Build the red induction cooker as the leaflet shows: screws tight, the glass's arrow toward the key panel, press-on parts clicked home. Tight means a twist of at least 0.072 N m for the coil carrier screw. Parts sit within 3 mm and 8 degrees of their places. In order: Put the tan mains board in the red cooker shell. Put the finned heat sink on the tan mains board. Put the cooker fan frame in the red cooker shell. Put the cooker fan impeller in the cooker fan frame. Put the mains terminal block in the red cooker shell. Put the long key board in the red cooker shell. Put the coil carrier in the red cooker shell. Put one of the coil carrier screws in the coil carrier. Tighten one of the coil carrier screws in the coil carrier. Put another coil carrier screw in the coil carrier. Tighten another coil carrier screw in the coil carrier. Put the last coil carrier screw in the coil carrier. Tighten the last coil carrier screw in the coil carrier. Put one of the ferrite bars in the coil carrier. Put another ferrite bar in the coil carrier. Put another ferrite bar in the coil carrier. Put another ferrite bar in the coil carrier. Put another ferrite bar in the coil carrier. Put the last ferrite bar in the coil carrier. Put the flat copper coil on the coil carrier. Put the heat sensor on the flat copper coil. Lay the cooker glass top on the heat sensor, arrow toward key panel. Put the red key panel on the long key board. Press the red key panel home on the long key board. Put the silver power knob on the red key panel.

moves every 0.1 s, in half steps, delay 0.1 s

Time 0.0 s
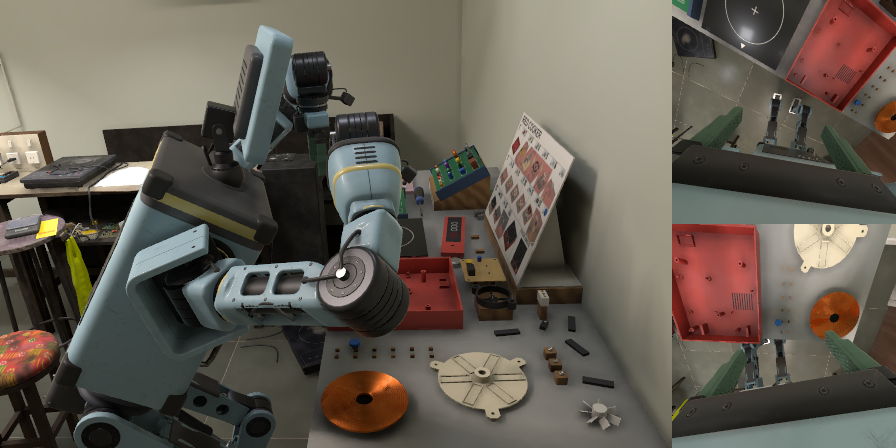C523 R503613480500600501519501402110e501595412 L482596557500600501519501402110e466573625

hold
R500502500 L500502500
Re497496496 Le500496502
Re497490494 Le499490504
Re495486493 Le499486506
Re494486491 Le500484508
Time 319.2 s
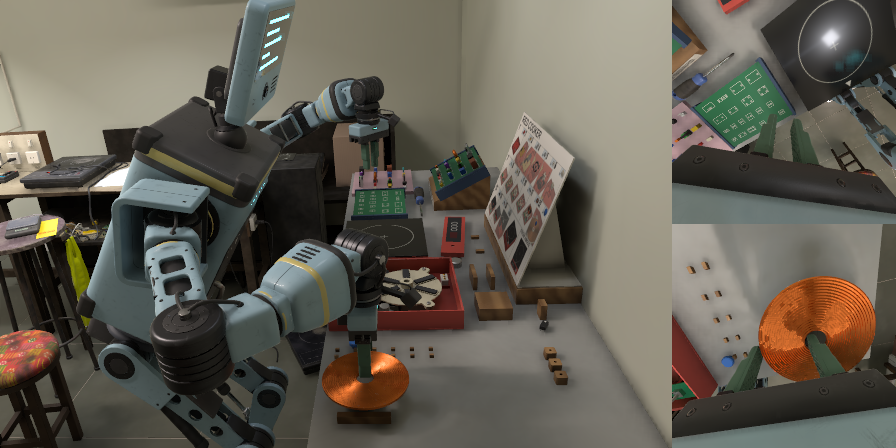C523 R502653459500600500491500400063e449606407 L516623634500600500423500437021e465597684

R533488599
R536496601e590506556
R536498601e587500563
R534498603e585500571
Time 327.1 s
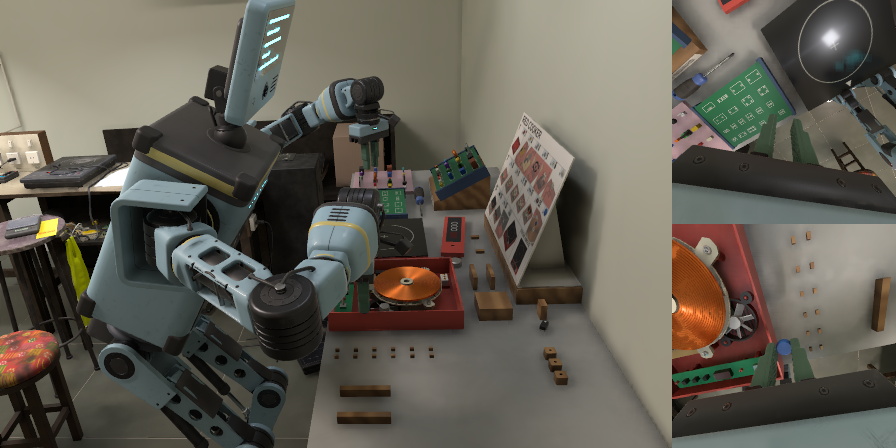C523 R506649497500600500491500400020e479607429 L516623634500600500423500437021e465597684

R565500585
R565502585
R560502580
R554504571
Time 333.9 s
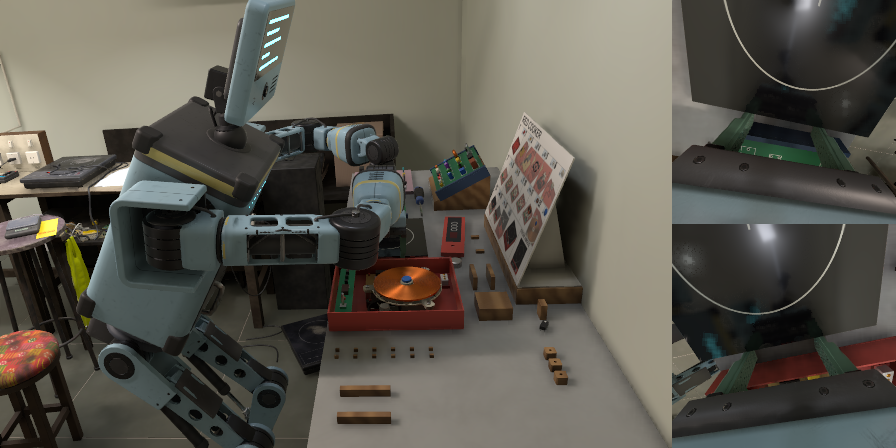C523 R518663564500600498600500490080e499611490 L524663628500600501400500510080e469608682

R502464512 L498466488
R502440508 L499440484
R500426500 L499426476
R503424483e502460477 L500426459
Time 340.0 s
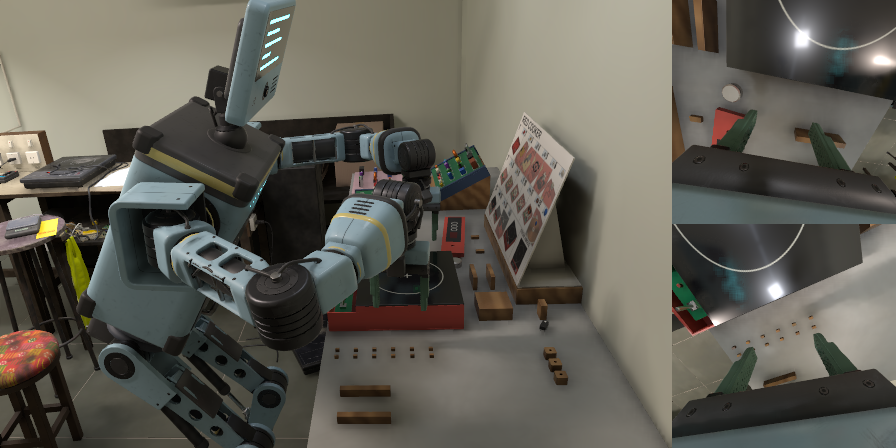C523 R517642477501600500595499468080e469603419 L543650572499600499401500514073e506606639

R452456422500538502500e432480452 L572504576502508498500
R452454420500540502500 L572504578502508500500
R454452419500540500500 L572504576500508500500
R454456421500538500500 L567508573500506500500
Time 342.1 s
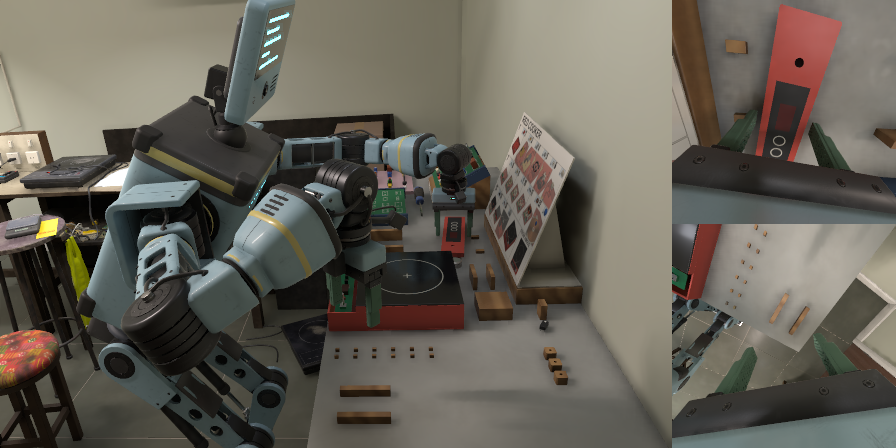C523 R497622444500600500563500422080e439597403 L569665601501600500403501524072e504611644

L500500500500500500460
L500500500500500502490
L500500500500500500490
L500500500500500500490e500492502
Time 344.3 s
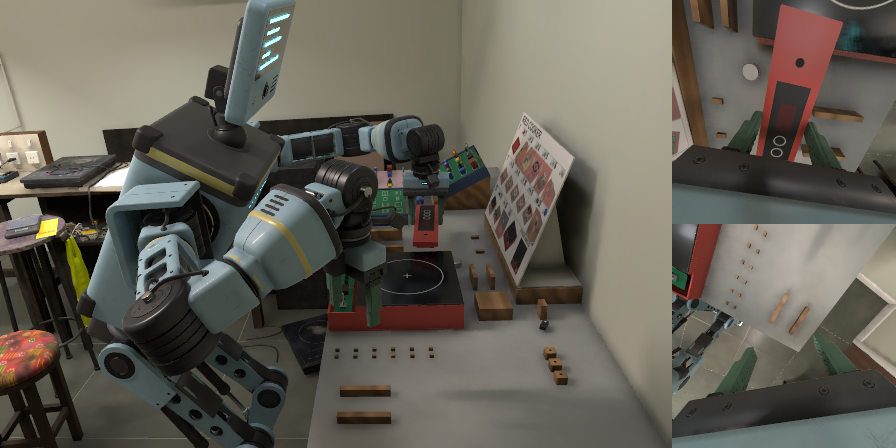C523 R497622444500600500563500422080e439598403 L543645573501600500402501518059e506603640

L428500424500496502500
L430500424500496500500
L430502422500496500500
L430500422
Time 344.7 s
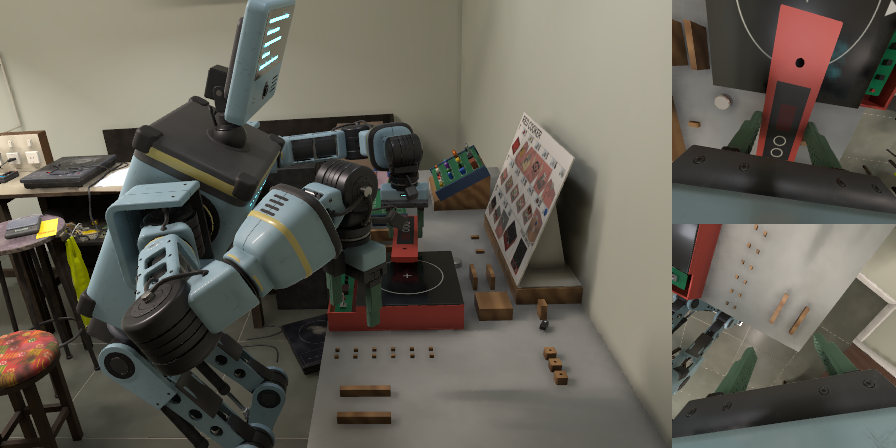C523 R497622444500600500563500422080e439597403 L528645557501600501401501515059e510603629

L428500422498496500500
L428500424498496500500e510494437
L431500426500496502500
L435500429500496502500
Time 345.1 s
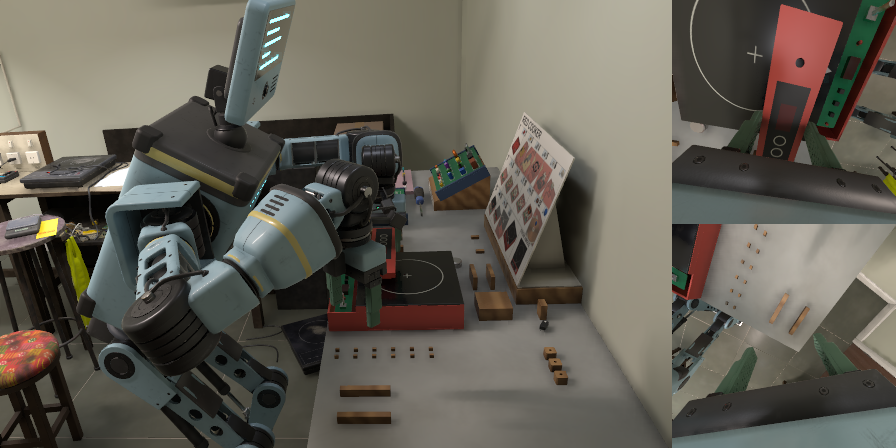C523 R497622444500600500563500422080e439598403 L512645541501600501401501512059e512603615

L441500436500496500500
L456500451
L471498467
L487498484
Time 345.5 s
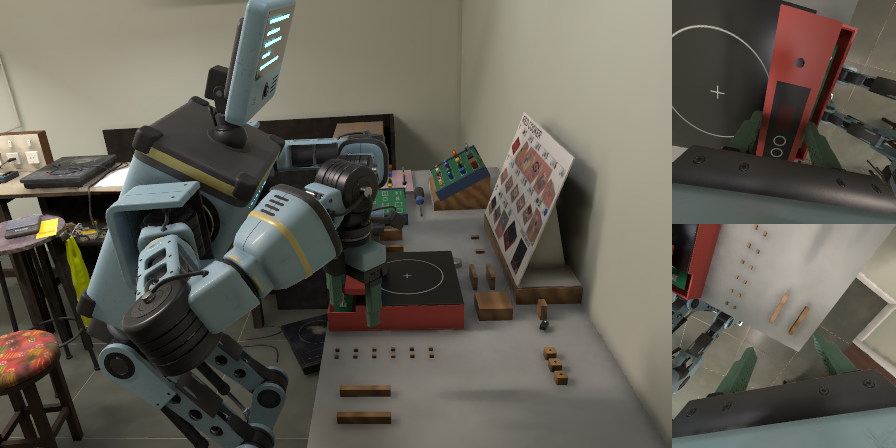C523 R497622444500600500563500422080e439598403 L501645528501600501400501510059e512603603

L495500497
hold
hold
L486500501500498502500
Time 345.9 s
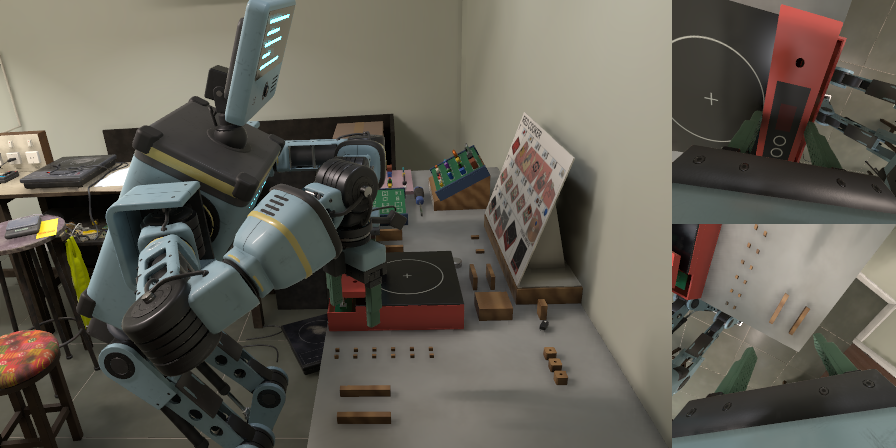C523 R497622444500600500563500422080e439598403 L500645527501600501400501510059e512603602

L472502501498498502500
L465502501498500502500
L470502502
L480506502500500502500
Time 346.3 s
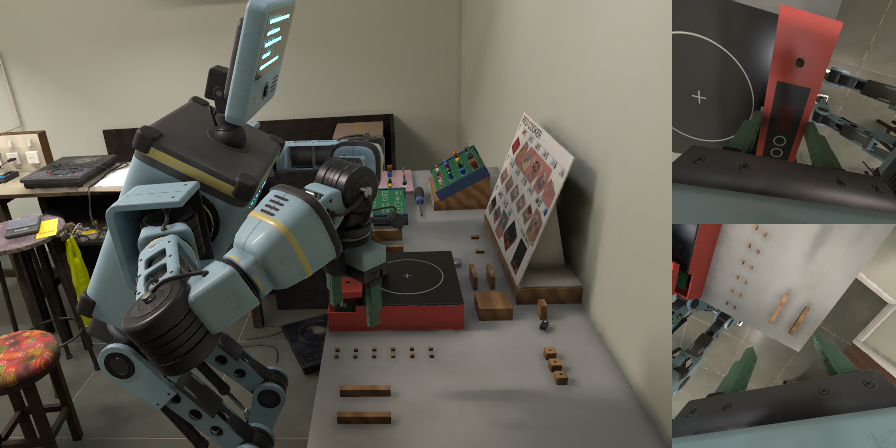C523 R497622444500600500563500422080e439598403 L494646527499600500400499509059e512604602

L492512500
L500514500
L500514500
L498512500
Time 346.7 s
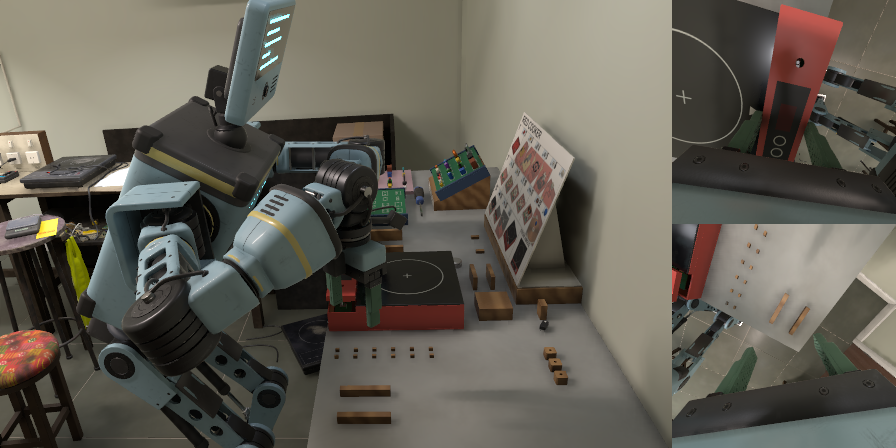C523 R497622444500600500563500422080e439598403 L493648528499600500400499509059e512606602

L498512500
L500512500
L502514500
hold
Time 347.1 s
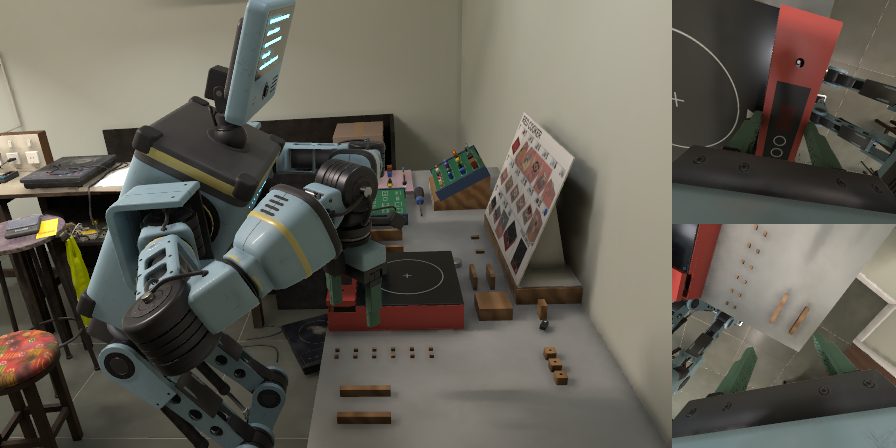C523 R497622444500600500563500422080e439598403 L492651528499600500400499509059e512607602

hold
L500500500
hold
L500500500500500500514
L500500500500500500507
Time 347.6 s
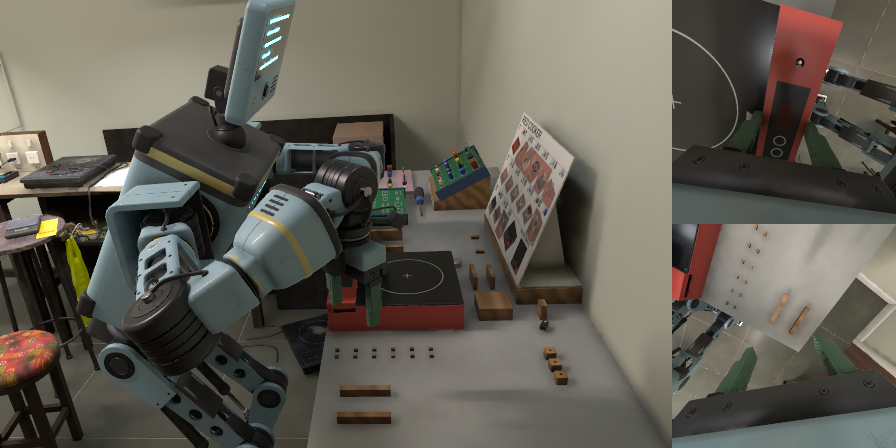C523 R497622444500600500563500422080e439598403 L492652527499600500400499509059e512608602

hold
hold
hold
L500494500
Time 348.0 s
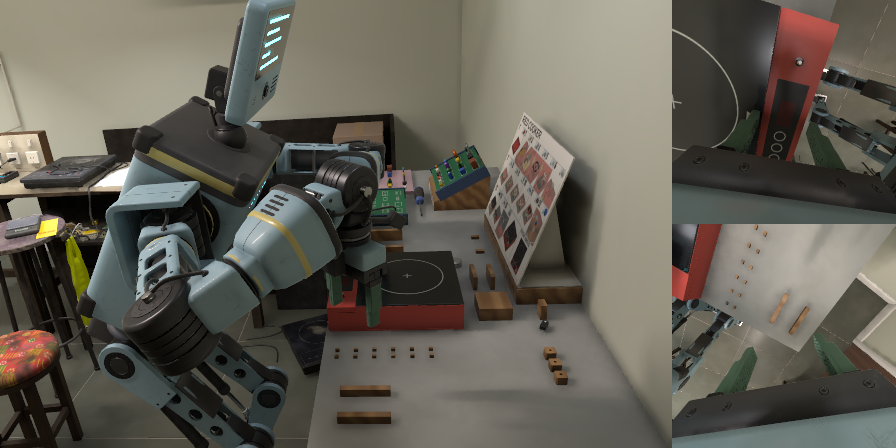C523 R497622444500600500563500422080e439598403 L492652527499600500400499509066e512608602

L500488500
L500490500
L500496500
hold
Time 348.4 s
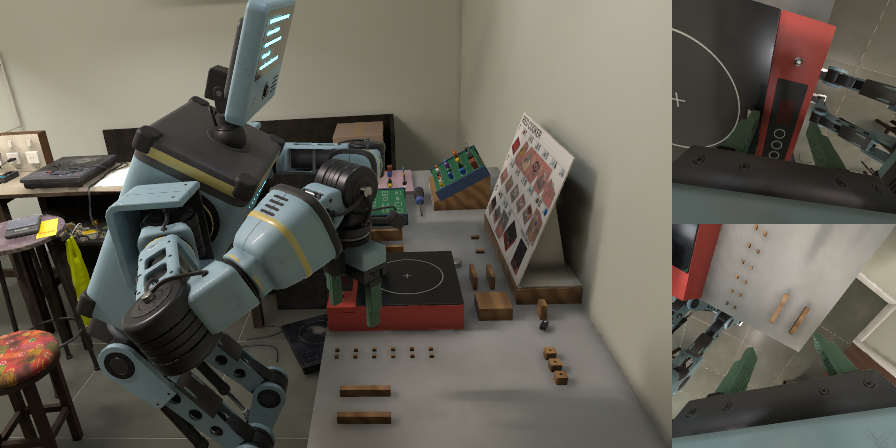C523 R497622444500600500563500422080e439598403 L492650528499600500400499509066e512607602

hold
L500500500500500500462
hold
hold
hold
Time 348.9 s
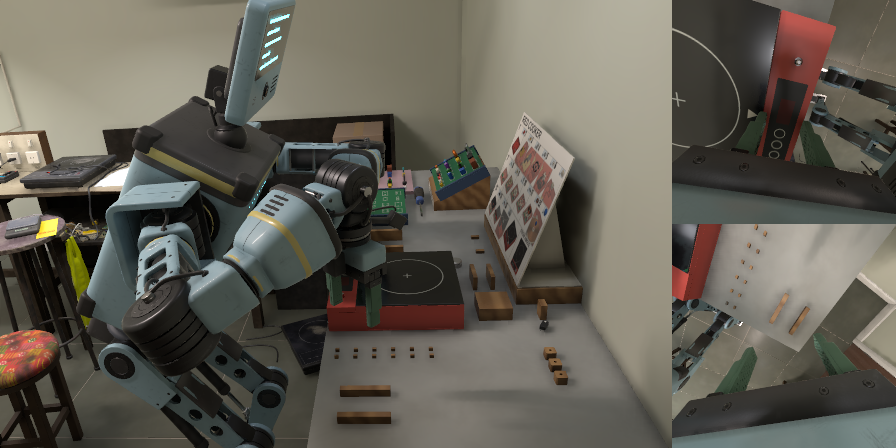C523 R497622444500600500563500422080e439598403 L492650528499600500400499509033e512607602

hold
hold
L500504502
L500510502500500498500
L500514502
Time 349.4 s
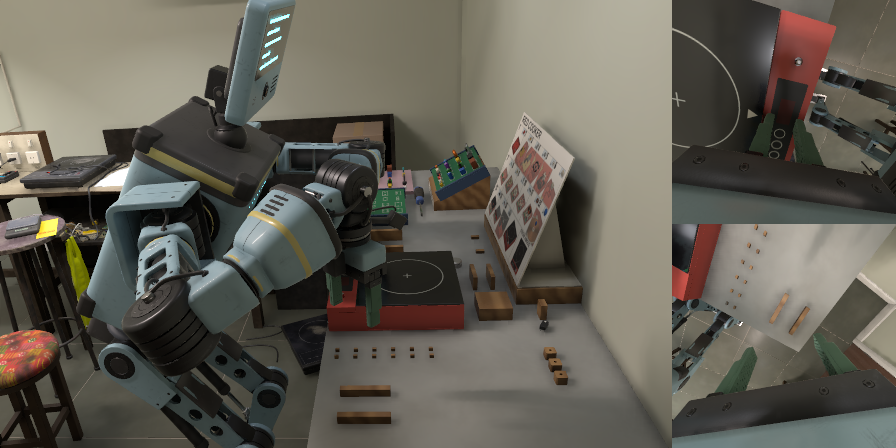C523 R497622444500600500563500422080e439598403 L492651528499600500400499509028e512607602

L500514502e501500504
L500514500
L500512500
L498510500
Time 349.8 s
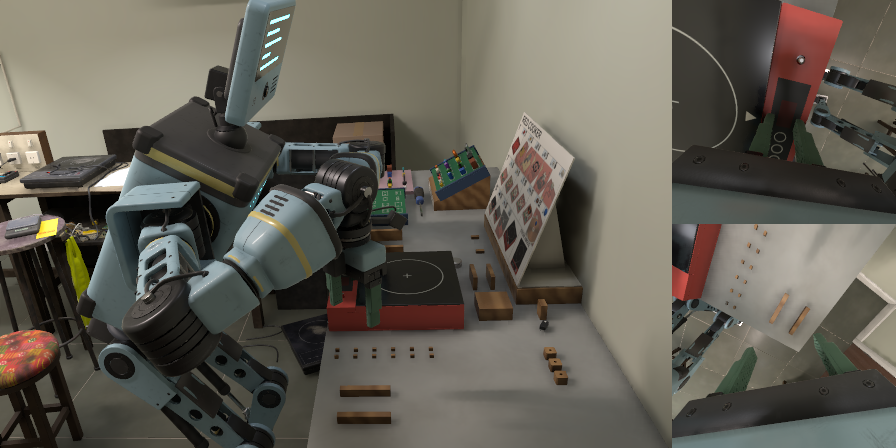C523 R497622444500600500563500422080e439598403 L493653528500600500400500509028e512607603

hold
L500510500
hold
hold
R496502489 L500492500
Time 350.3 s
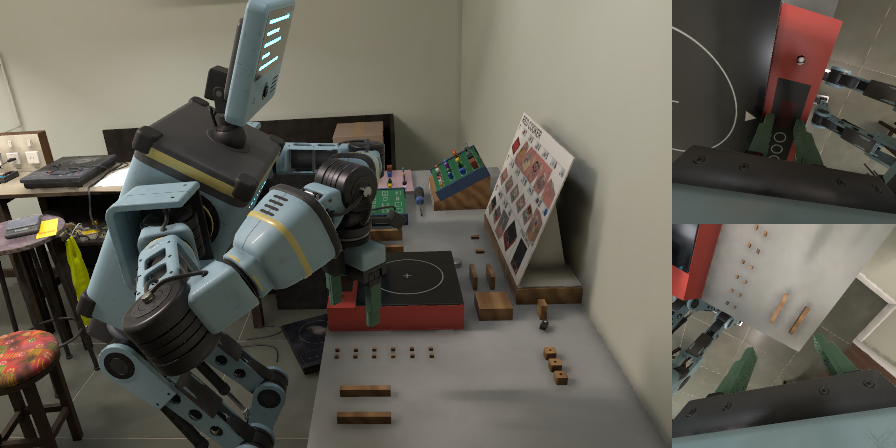C523 R497622444500600500563500422080e439598403 L493653528500600500400500509028e512607603

R489502474 L504474501500498502500
R477500456 L527458513500482500500
R471498443 L554456526500466500518
R470498439 L575468539500452500500
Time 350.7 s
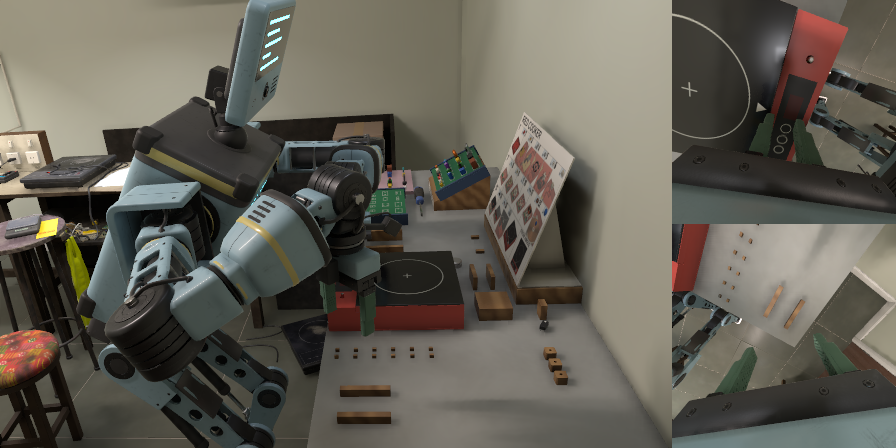C523 R493623435500600500563500422080e431598401 L498646531500600500400500497033e512604606

R470500441 L588484544500444500500
R477500454 L595494547500440500500
R486500470 L595498549500440500500e497494545
R493500485 L597500549500438500500e496492542
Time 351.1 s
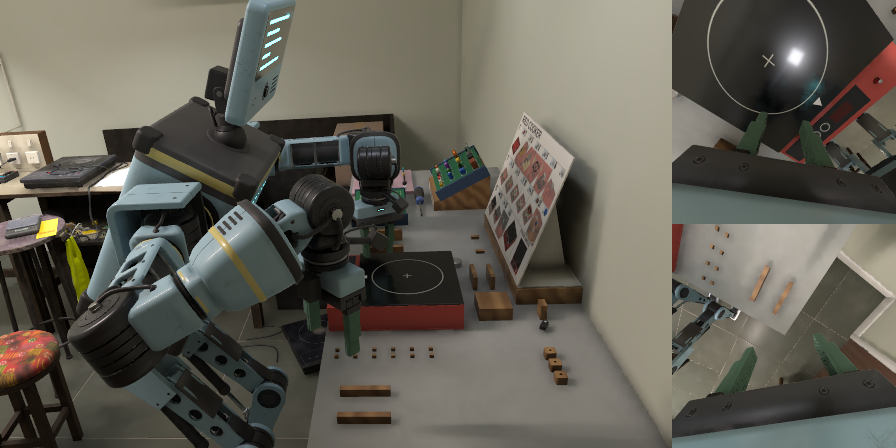C523 R488622425500600501563500423080e422598400 L518644541500600500411500455046e512603617

L597502549500438500500
L597502549502438500500
L595500549502440500500
L595502547500440498500
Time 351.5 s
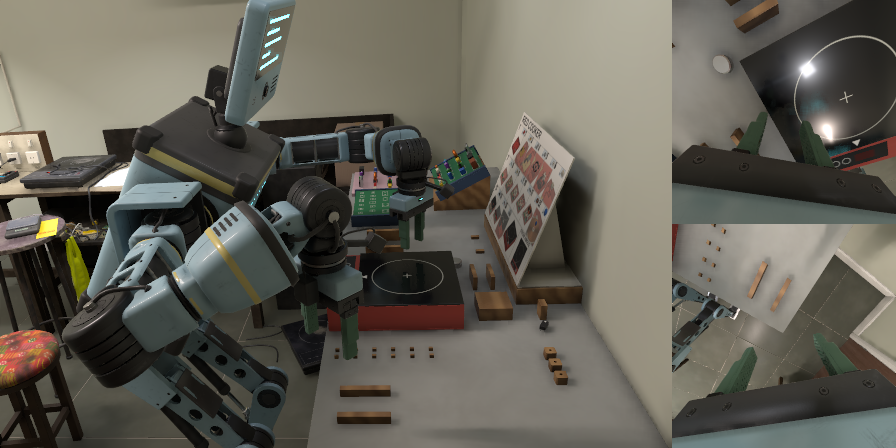C523 R487622425500600500563500422080e421598400 L539644551499600500440500420046e511602622

L592506545500442498500
L586514543500446500500
L577524538502450500500e500500492
L561542529502460498500
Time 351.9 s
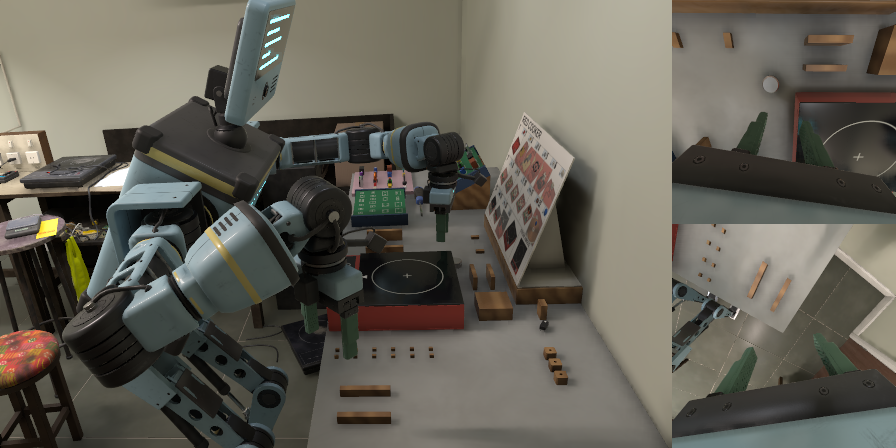C523 R487622425500600500563500422080e421599400 L557647560499600500478500402046e511602622

L543552520500474498500
L522552510500486498500
L509540502
L500522498
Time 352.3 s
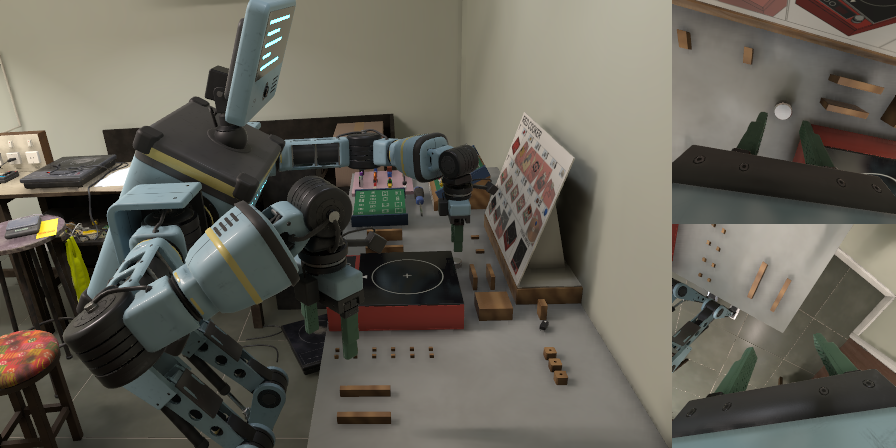C523 R488622425500600500563500422080e421599400 L563657563500600500491500400046e511607621

L500508500
L500502500500500500500
hold
hold
L498512500
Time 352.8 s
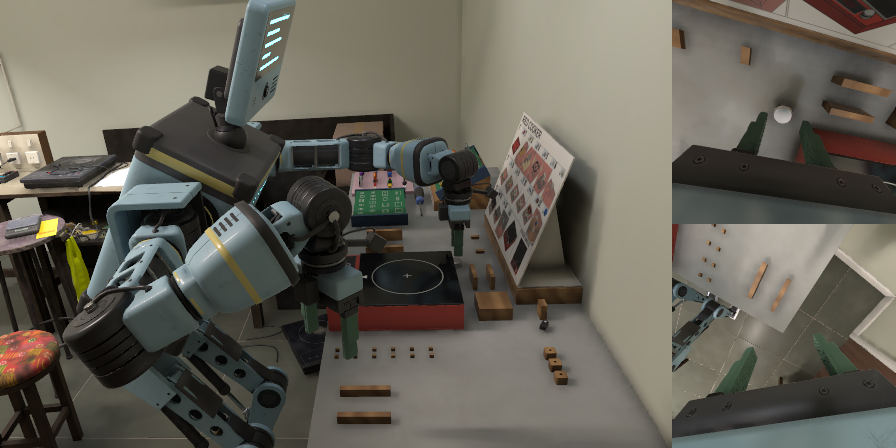C523 R487622425500600500563500422080e421599400 L563658563500600500491500400046e511608621

L496524501
L496534503
L496534503
L498532500
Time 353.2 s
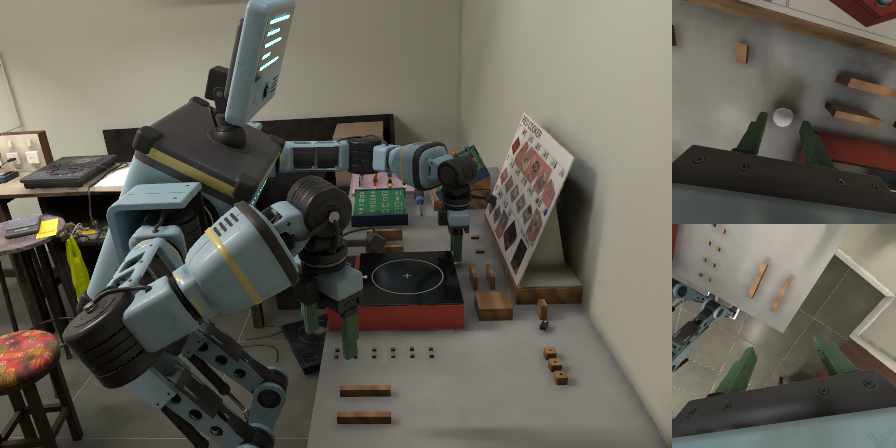C523 R487622425500600500563500422080e421599400 L563663563500600500491500400046e511611621

L500524500
L500514500
hold
hold
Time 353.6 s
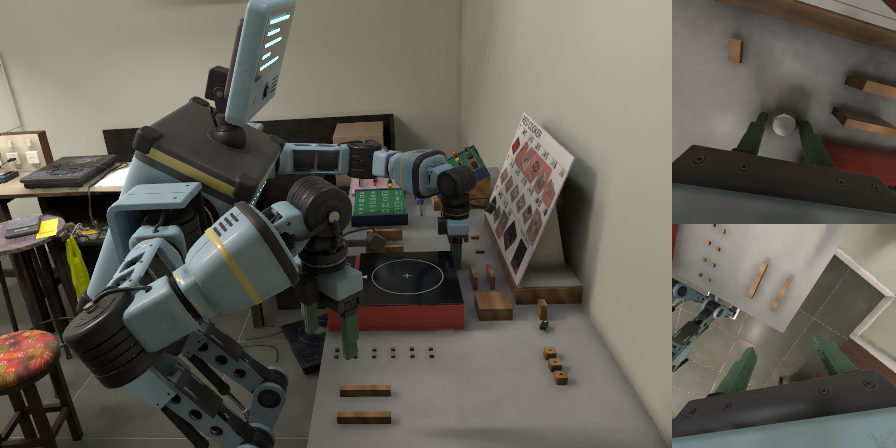C523 R487622425500600500563500422080e421599400 L563668563500600500491500400046e511613621

L500500500500500500460
L500500500500500500460
L500500500500500500460
L500500500500500500490
